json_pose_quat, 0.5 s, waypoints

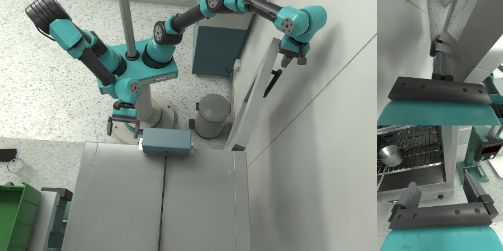R 617 -157 349, 88 -38 -29, -38 -92 4, 94. L 583 515 545, 13 -13 -98, -53 -84 4, 0. Camera 1086 -116 1363, -38 20 -90, 31 95 8
{"right": {"position": [0.617, -0.157, 0.349], "rotation": [0.132, 0.791, -0.145, 0.579], "gripper": 0.094}, "left": {"position": [0.583, 0.515, 0.545], "rotation": [0.043, 0.957, -0.275, 0.082], "gripper": 0.000}}

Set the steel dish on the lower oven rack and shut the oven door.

{"right": {"position": [0.573, -0.271, 0.354], "rotation": [0.159, 0.794, -0.164, 0.563]}}
